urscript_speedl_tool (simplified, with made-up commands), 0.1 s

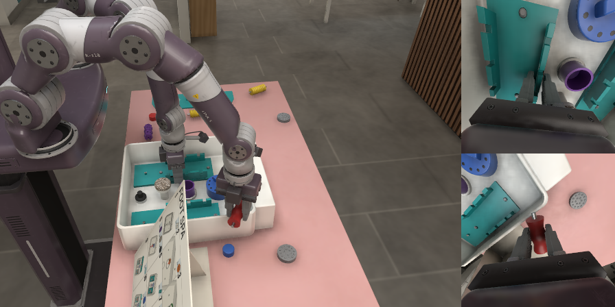R 19 710 597, 0 100 0, 95 0 -31, 30. L -162 816 829, 0 100 0, 15 0 -99, 20. Base. Camera 1637, 0 66 75, 100 0 0

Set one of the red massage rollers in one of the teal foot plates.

right: speedl(in_tool([0.000, 0.000, 0.000, 0.01, 0.00, -0.04]), a=5)
right: rq_move(187)
left: speedl(in_tool([0.000, 0.003, -0.027, 0.00, 0.00, 0.00]), a=5)
left: rq_move(201)
set_base([0.000, 0.000, 0.00])
